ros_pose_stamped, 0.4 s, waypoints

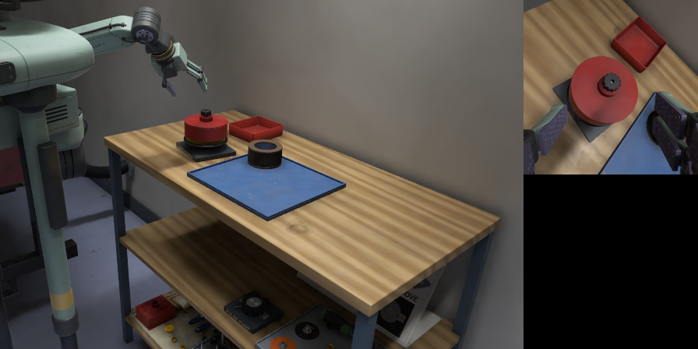R 684 2 225, 65 1 -76, 41 -85 34, 84. Base. Camera -409 -930 607, 78 47 -41, 54 -84 5
pose: {position: {x: 0.6842, y: 0.0018, z: 0.2246}, orientation: {x: 0.902, y: 0.260, z: 0.333, w: 0.092}}
gripper: {position: 0.0840}
base: {forward: 0.0000, left: 0.0000, turn_left: 0.000}

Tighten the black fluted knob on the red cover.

pose: {position: {x: 0.6855, y: 0.0022, z: 0.2231}, orientation: {x: 0.903, y: 0.259, z: 0.330, w: 0.091}}
